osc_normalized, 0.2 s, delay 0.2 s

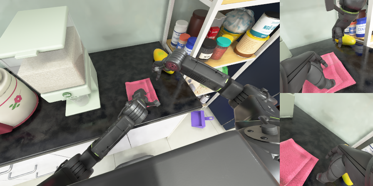R 541 -237 82, -1 14 -99, 100 1 -1, 31, tips 13 10 105, 13 70 105, 5 37 63, -8 34 56, -18 33 50. L 421 -148 55, 15 -49 -86, -99 -6 -13, 26, tips 12 -12 105, 13 -65 106, 5 -36 63, -8 -34 56, -18 -33 50. Camera 121 -22 577, 54 -16 -83, -28 -96 0

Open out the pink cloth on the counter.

[0.020, 0.023, -0.032, 0.010, 0.000, 0.000, 0.51, 0.000, 0.042, -0.009, 0.003, -0.049, -0.009, 0.000, 0.000, 0.000, 0.000, 0.000, -0.006, 0.000, 0.000, 0.000, 0.003, -0.044, -0.011, 0.039, 0.028, -0.033, 0.46, 0.000, -0.001, 0.003, 0.000, -0.017, 0.003, 0.002, 0.001, -0.006, 0.000, 0.007, 0.000, 0.000, 0.000, 0.000]
